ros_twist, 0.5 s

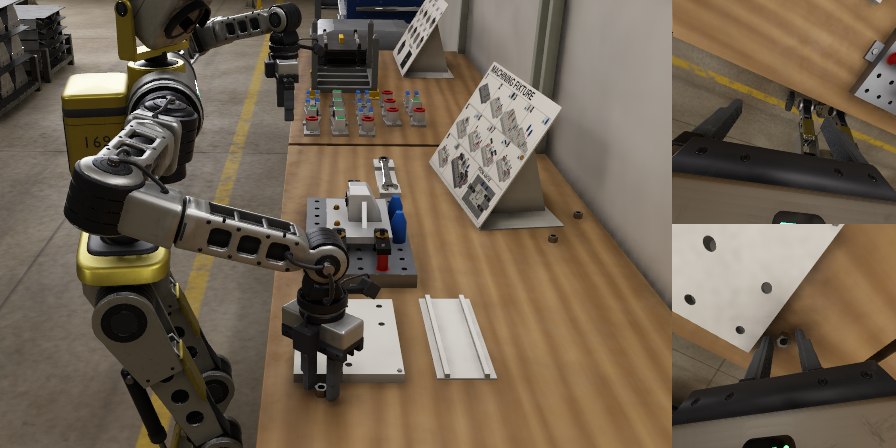R 243 -535 16, 0 0 -100, 63 -77 0, 32. L 322 321 182, 0 0 -100, 0 -100 0, 110. Base. Camera 58 -1453 690, 20 89 -41, 98 -21 2

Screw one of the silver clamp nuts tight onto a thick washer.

right_twist: {linear: {x: 0.000, y: 0.000, z: -0.002}, angular: {x: 0.00, y: 0.00, z: 0.00}}
right_gripper: {position: 0.000}
left_twist: {linear: {x: 0.000, y: 0.000, z: 0.000}, angular: {x: 0.00, y: 0.00, z: 0.00}}
left_gripper: {position: 0.110}
cmd_vel: {linear: {x: 0.000, y: 0.000}, angular: {z: 0.000}}
